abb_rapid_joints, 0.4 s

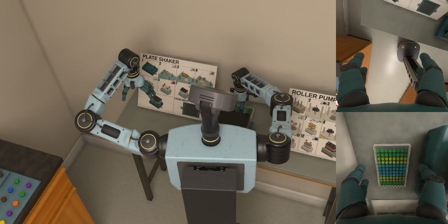R joints 76 14 -90 52 -99 79 55, 583 -104 44, -1 0 -100, -96 26 0, 111, tips 19 -64 132, 19 63 131, -19 63 131, -19 -64 132. L joints 112 78 -82 113 -73 115 -51, 379 347 345, 0 0 -100, 0 -100 0, 112, tips 19 66 131, 19 -66 131, -19 -66 131, -19 66 131. Torso joints 781. Base. Camera -830 -96 1638, 64 17 -75, 12 -99 -12
T_ROB_R: MoveAbsJ [75.8,13.6,-89.8,52.4,-99.1,79.3,55.0], vmax, fine, tool0;
T_ROB_R: g_MoveTo 110.8;
T_ROB_R: Set_thumb [18.8,-63.6,131.6];
T_ROB_R: Set_index [18.6,63.4,131.3];
T_ROB_R: Set_middle [-18.6,63.2,131.2];
T_ROB_R: Set_ring [-18.6,-63.7,131.7];
T_ROB_L: MoveAbsJ [111.9,77.6,-81.6,112.9,-72.9,115.1,-50.5], vmax, fine, tool0;
T_ROB_L: g_MoveTo 111.7;
T_ROB_L: Set_thumb [18.6,66.1,131.0];
T_ROB_L: Set_index [18.6,-66.1,131.0];
T_ROB_L: Set_middle [-18.6,-66.1,131.0];
T_ROB_L: Set_ring [-18.6,66.1,131.0];
Set_torso [780.5];
Set_base [0.0,0.0,0.0];

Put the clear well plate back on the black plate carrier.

T_ROB_R: MoveAbsJ [73.4,11.7,-90.5,48.4,-99.8,76.6,53.3], vmax, fine, tool0;
T_ROB_R: g_MoveTo 94.2;
T_ROB_R: Set_thumb [18.8,-57.5,131.9];
T_ROB_R: Set_index [18.6,55.2,132.3];
T_ROB_R: Set_middle [-18.6,55.0,132.2];
T_ROB_R: Set_ring [-18.6,-55.9,132.5];
Set_base [0.0,-0.2,0.0];
